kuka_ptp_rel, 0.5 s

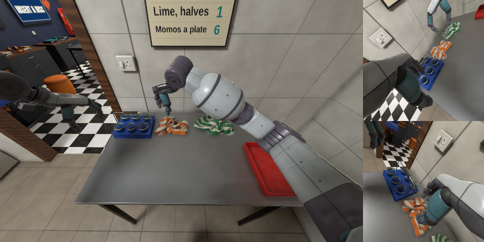R joints 79 22 -56 109 47 -88 34, 681 90 1115, 1 0 -100, 83 56 1, 55, tips 21 20 153, 30 95 154, 6 95 155. L joints 49 87 -30 116 94 -56 -8, 581 432 1115, 0 0 -100, -82 57 0, 80, tips 22 -8 153, 30 -108 155, 5 -108 154. Torso joints 522. Base. Head 0 43. Camera 168 -1 1501, 73 0 -68, 0 -100 0

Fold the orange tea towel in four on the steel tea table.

R: PTP_REL {A1 0.00, A2 -0.05, A3 -0.02, A4 -0.16, A5 0.00, A6 0.06, A7 -0.07}
L: PTP_REL {A1 0.04, A2 -0.18, A3 0.01, A4 -0.15, A5 -0.06, A6 -0.14, A7 -0.06}
L: GRIP(79.5)
SET_base({forward -1.6, left -73.3, turn_left -0.02})
